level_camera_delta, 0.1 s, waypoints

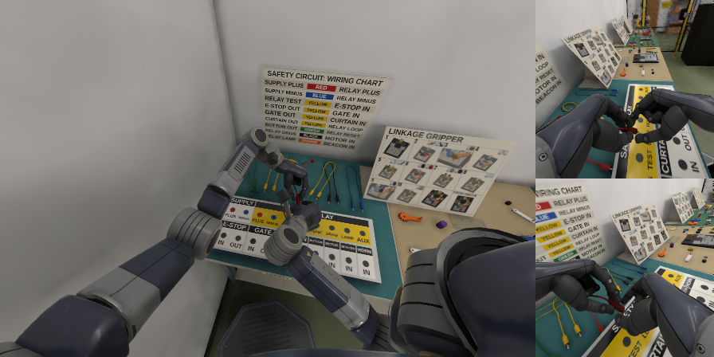R 106 562 335, -17 69 71, 97 0 23, 11, tips 15 29 124, 15 64 125, 6 45 65, -10 42 57, -22 41 51. L 100 549 358, 13 85 -51, -97 0 -25, 3, tips 15 -36 124, 24 -55 126, 6 -54 125, -10 -41 57, -21 -41 52. Base. Head -11 52. Camera 707, 0 78 62, 100 0 0

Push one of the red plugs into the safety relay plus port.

R500500499499501500502t500499500i500502500m500499504r500499505l501499504 L500500501500500500497t502484495i498508497m499507497r500500500l500500500 B500500500 E500500
